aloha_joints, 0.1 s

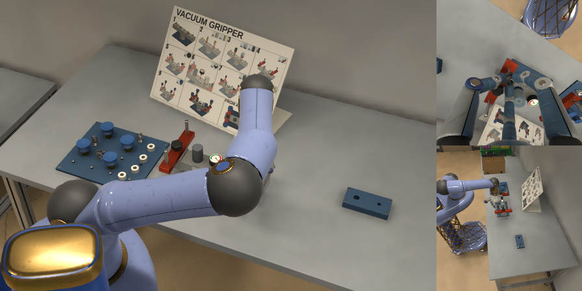R joints -60 -64 -92 111 -66 79 -70, 249 -381 162, 0 0 -100, 53 85 0, 12, tips 0 -14 146, 13 6 146, -11 7 146. Torso joints 571. Base. Camera -682 -165 1145, 72 -10 -68, -13 -99 1
[-1.054, -1.111, -1.608, 1.929, -1.150, 1.381, -1.220, 0.08, 0.000, -0.014, 0.146, 0.013, 0.006, 0.146, -0.011, 0.007, 0.146, 0.571, 0.000, 0.000, 0.000]

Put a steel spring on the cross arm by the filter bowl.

[-1.056, -1.117, -1.619, 1.933, -1.159, 1.373, -1.218, 0.00, 0.000, -0.006, 0.142, 0.003, 0.001, 0.141, -0.001, 0.001, 0.141, 0.571, 0.000, 0.000, 0.000]
